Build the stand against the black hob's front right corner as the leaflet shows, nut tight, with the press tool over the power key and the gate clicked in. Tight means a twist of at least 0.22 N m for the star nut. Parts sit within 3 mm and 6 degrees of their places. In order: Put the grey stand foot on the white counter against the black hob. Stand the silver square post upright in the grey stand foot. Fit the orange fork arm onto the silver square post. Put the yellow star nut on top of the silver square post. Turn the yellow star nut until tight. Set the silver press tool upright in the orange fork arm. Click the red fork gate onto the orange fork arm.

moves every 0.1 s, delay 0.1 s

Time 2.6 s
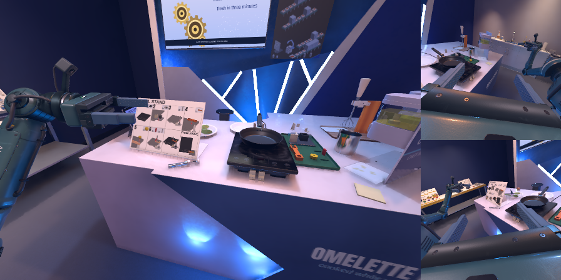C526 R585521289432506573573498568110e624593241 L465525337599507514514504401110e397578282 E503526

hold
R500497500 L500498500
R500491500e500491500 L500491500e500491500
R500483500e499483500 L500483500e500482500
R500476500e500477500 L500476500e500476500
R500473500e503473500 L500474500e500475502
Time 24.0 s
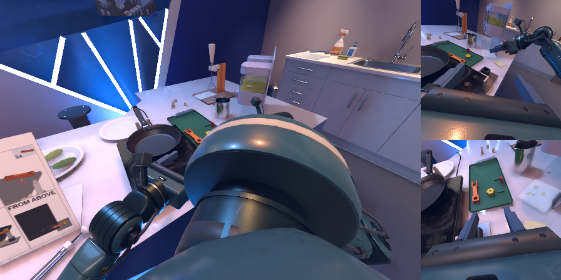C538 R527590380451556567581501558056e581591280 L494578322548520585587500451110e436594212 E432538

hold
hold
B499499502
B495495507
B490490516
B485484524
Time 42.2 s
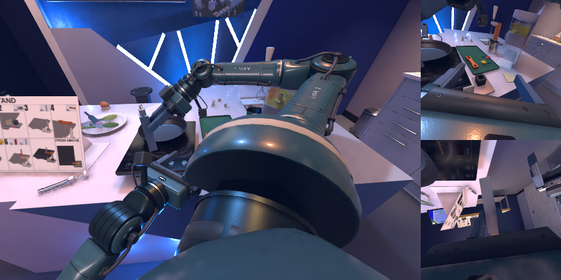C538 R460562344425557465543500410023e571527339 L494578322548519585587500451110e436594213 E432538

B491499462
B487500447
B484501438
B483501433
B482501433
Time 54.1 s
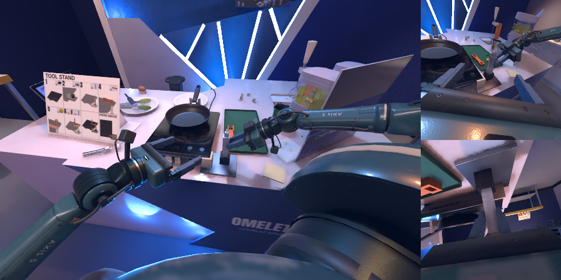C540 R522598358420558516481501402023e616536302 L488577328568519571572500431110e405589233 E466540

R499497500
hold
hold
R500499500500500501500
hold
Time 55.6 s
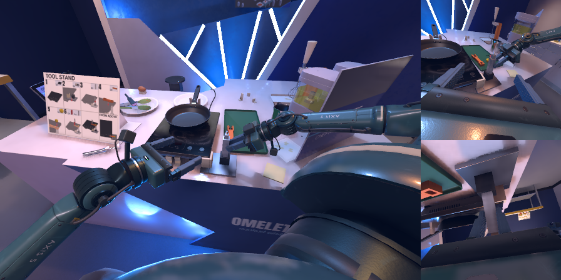C540 R523600358420558516481501402023e615537303 L488577328568519571572500431110e405589234 E466540

hold
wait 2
R499498500
R499492500
R499491500
hold
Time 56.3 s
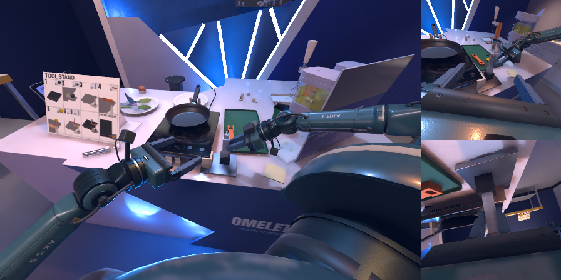C540 R523599358421559516481500402023e616536302 L488577328568520571572500431110e405589233 E466540

hold
hold
hold
R499494500
R499493500
R500494500
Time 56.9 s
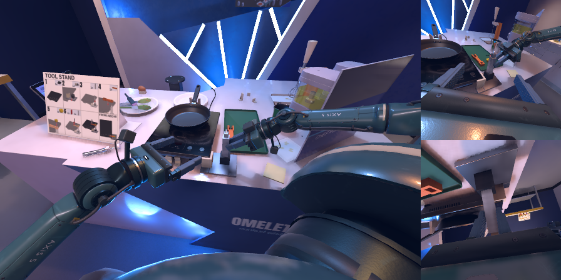C540 R522598358420558516481501402024e616536302 L488577328568519571572500431110e405589233 E466540

R501497500
hold
hold
hold
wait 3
R501501499
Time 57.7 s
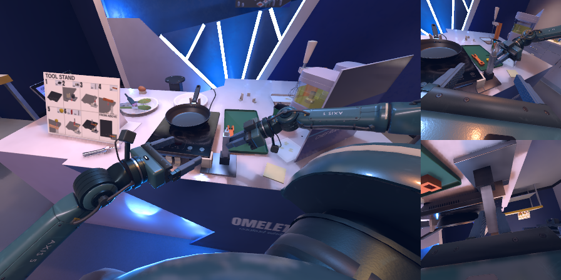C540 R522596358420558516481500402023e616536302 L488577328568519571572500431110e405589233 E466540

hold
hold
hold
R501501500
R501503500
R501505500
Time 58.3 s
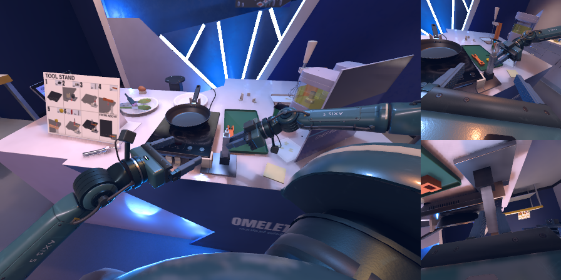C540 R522597358420557516481501402023e616536302 L488577328568519571572500431110e405589233 E466540

R501505500
R501505500
R501505500
R501506500
R501506500
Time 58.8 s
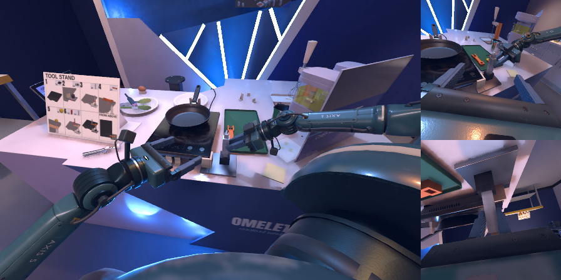C540 R522599358420557516481501402023e616536303 L488577328568519571572500431110e405589233 E466540

R501506500
hold
hold
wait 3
R501499500
R501494500
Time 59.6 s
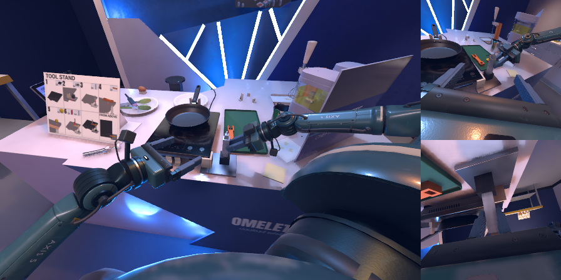C540 R523600358419557516481501402023e615537303 L488577328568519571572500431110e405589234 E466540

R501493500
hold
hold
hold
hold
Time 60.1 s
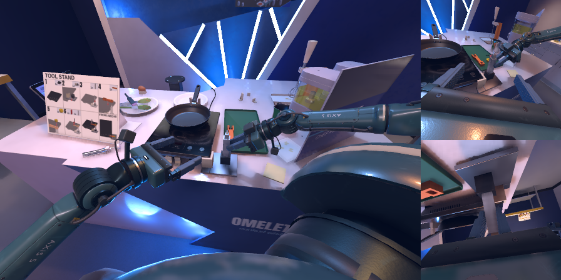C540 R523599358421559516481501402023e616536302 L488577328568520571572500431110e405589233 E466540

R499493500
R499491500
R499490500
R500491500
hold
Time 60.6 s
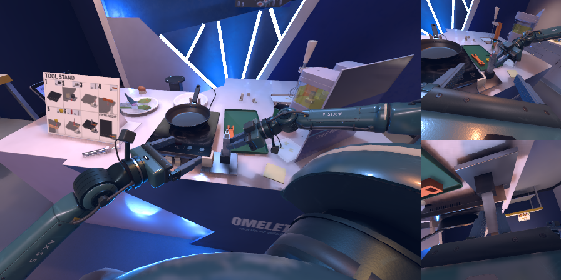C540 R523598358421559516481501402023e616536302 L488577328568520571572500431110e405589233 E466540

hold
R499495500
hold
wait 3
R500501498
hold
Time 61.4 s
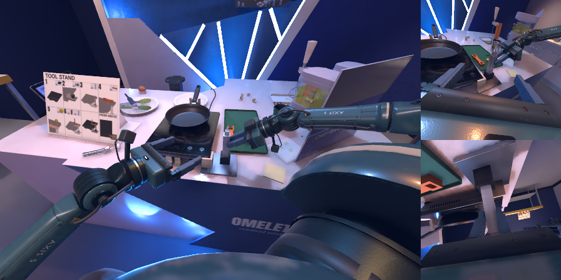C540 R523596358420557516481501402023e616535302 L488577328568519571572500431110e405589233 E466540

R500502498
hold
hold
R500503498
R500505498
R500507498
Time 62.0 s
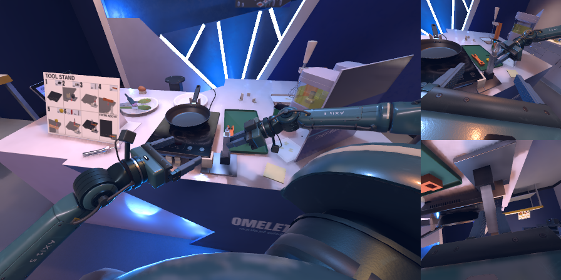C540 R523596358420557517481502402023e616535302 L488577328568519571572500431110e405589233 E466540

R499509498
R499508498
R499509498
R499509498
R499509498
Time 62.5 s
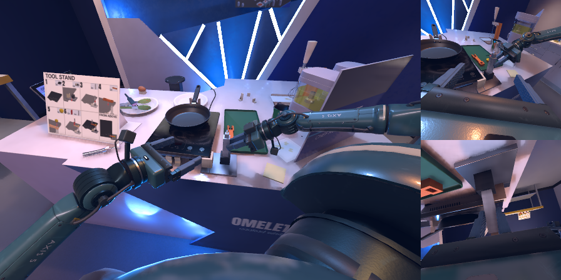C540 R523599358420557517481502402023e616536302 L488577328568519571572500431110e405589233 E466540

R499509498
R499509498
hold
R499509498
hold
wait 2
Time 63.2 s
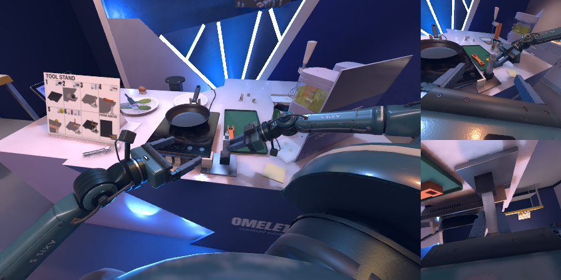C540 R523600359420557517480501402023e615536303 L488577328568519571572500431110e405589234 E466540

R499502498
R499496498
R499495498
hold
R500495499
hold
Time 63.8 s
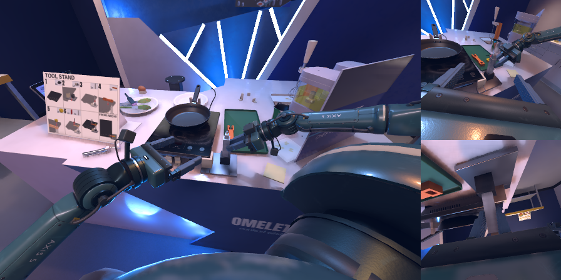C540 R523599358421558516480501402023e616536302 L488577328568520571572500431110e405589233 E466540

hold
hold
R500499499500500500500
hold
hold
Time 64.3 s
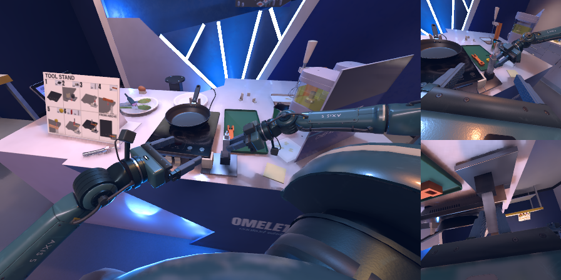C540 R523600358421559516481501402023e616536302 L488577328568519571572500431110e405589233 E466540

hold
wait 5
R500500500500500500519
hold
hold
hold
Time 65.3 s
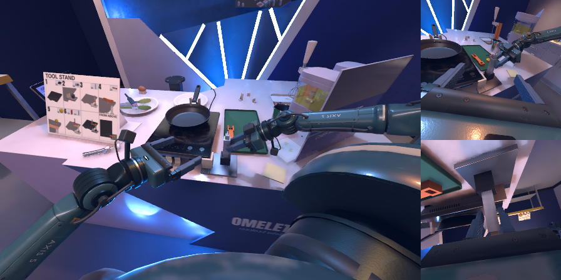C540 R523599358420558516481501402037e616536303 L488577328568519571572500431110e405589233 E466540

hold
hold
hold
R500500500
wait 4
R500499500500500501500
R500498500
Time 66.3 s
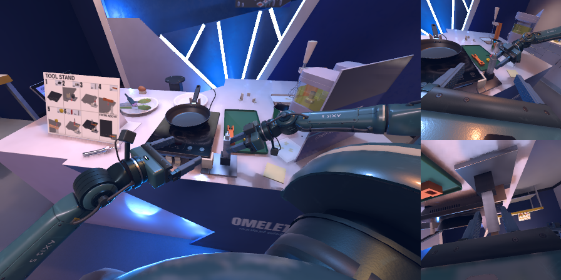C540 R523599358421558516481501402042e616536303 L488577328568519571572500431110e405589233 E466540

R500499501
hold
hold
R509490497
R519480495
R525476498504499497500
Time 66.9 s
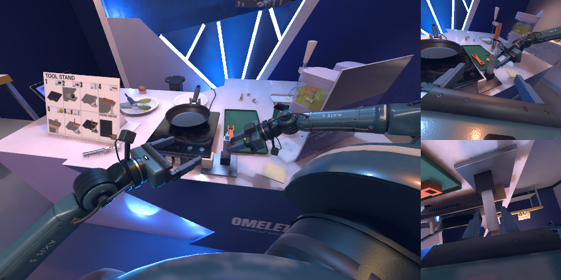C540 R524598357420558516481500402042e616535301 L488577328568520571572500431110e405589233 E466540

R525480502509498492500
R518488509515496486500
R509495515520494482500
R503501518521493480500
R501503519520492479500
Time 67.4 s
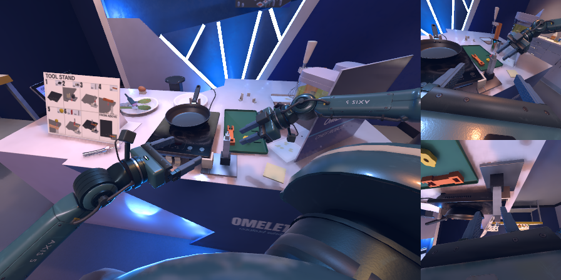C540 R534589360431568525488524404042e618525294 L488577328568519571572500431110e405589233 E466540

R500504520520491479500e493503515
R500506521519489479503
R500507522518488479500
R500508522516487478492
R499509523515485478500
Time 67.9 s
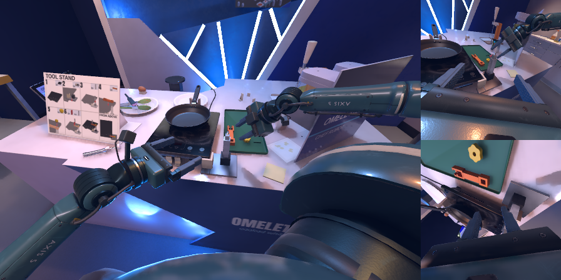C540 R534592370453579540521554418045e615528302 L488577328568519571572500431110e405589233 E466540

R498511523513483479490
R498513523511481479500
R497513522509481478500
R497514522506480478500
R497514523504480478500
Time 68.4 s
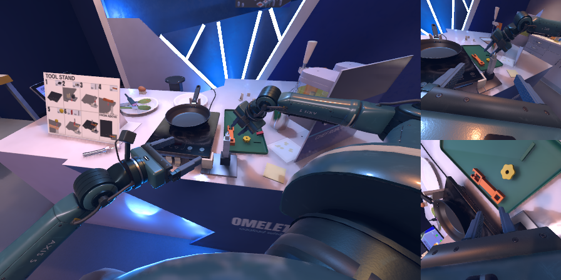C540 R533598382473585546566551445035e608549313 L488577328568520571572500431110e405589233 E466540

R497514522501479478500
R496514521499479478503
R496514521497479479500
R497513520496481481496
R498510515496485485500
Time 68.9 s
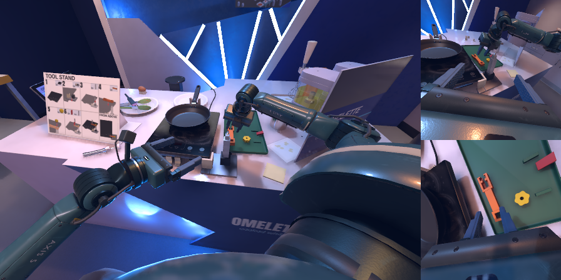C540 R531605394492592539596518477038e591564323 L488577328568520571572500431110e405589233 E466540

R498506510497489489500
R499503505498494494500
R500501502
hold
hold
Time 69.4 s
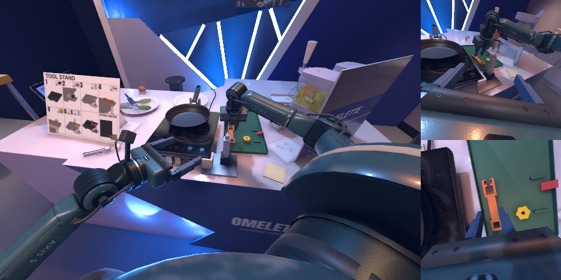C540 R530608399502594533600500494033e582565328 L488577328568519571572500431110e405589233 E466540

hold
R502508503
R504517505501501500500
R503521505
R502521504
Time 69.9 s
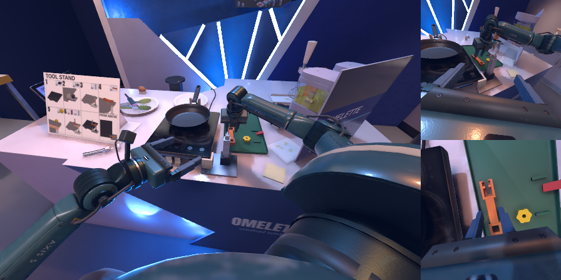C540 R532613400502594534600500493033e582566328 L488577328568519571572500431110e405589233 E466540

R501519503
R500516502
R500510501
hold
hold
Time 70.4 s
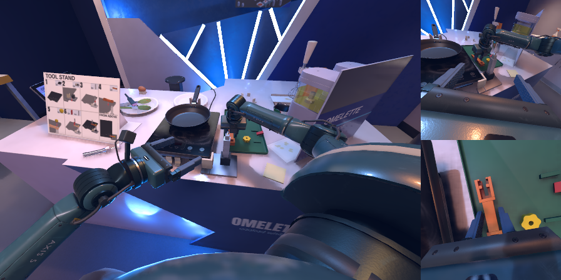C540 R532621401502594534600500493033e581569327 L488577328568519571572500431110e405589233 E466540

hold
hold
R500500500500500500467
hold
hold
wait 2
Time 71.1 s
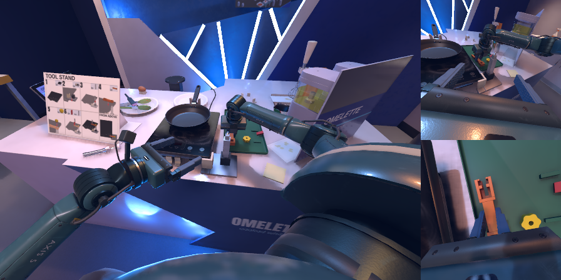C540 R532621401502594534600500493021e581569327 L488577328568519571572500431110e405589233 E466540

hold
R500494500
R500483501
R500471501502497500500
R499463500504492499500
R498457500506486498500
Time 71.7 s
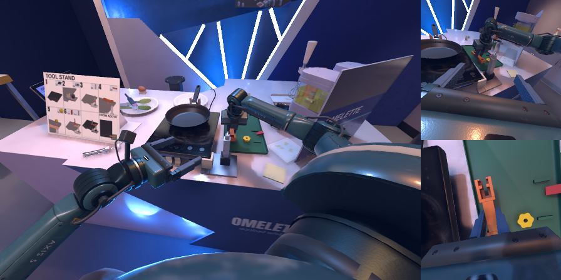C540 R532612401501593536600500496021e582567327 L488577328568519571572500431110e405589233 E466540

R498454501509479497500
R496454498512474495500
R492456493512473494500
R486457484511472493500
R479459473508472493500
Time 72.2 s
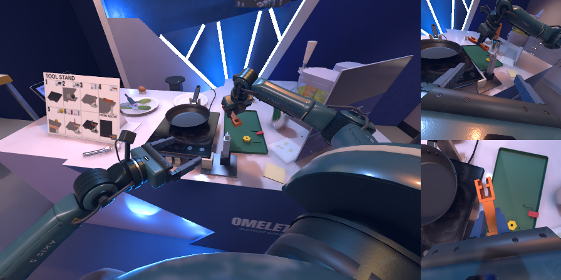C540 R529588399491585551592488536021e590559326 L488577328568519571572500431110e405589233 E466540

R473464462505473493500
R467469455502473493500
R468475452498473493500
R472481452494473494500
R480489457489473494500
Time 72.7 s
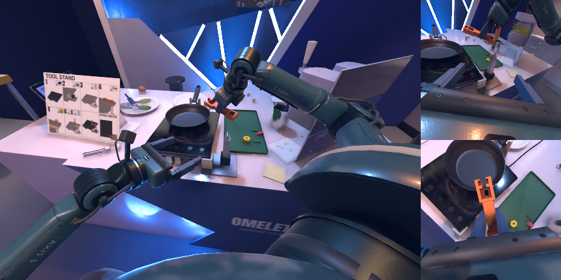C540 R514571378476585547561476575021e592554326 L488577328568519571572500431110e405589233 E466540

R488496464485474495500
R493503471483476497500
R496509475484479498500
R498514482488484499500
R499518490493491500500
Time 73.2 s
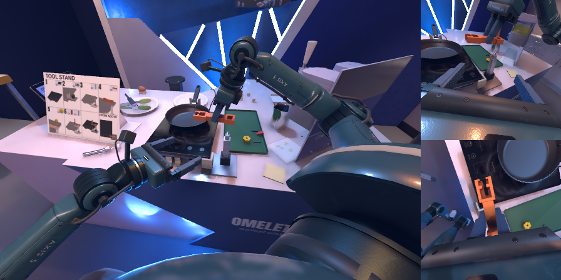C540 R509572361469594511521495598021e588553328 L488577328568519571572500431110e405589233 E466540

R499516496
R500508499499500500500
hold
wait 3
R500501500
R499503500
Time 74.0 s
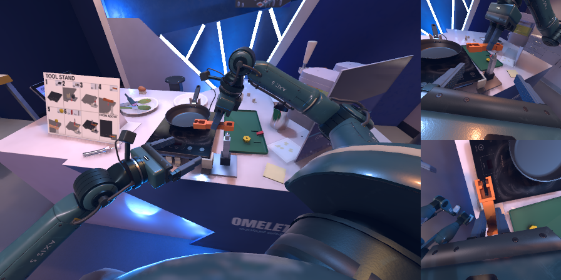C540 R508577359468595506517500599021e588555328 L488577328568519571572500431110e405589233 E466540

R499505500500500501500
R499506500
R499506500
R499506500500501500500
R499505500
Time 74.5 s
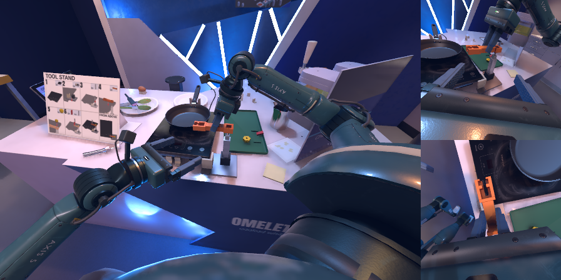C540 R508579359467594506517500599021e589556327 L488577328568519571572500431110e405589233 E466540

R499505500500501501500
R499506500
R500506500
R500506500
R500505500
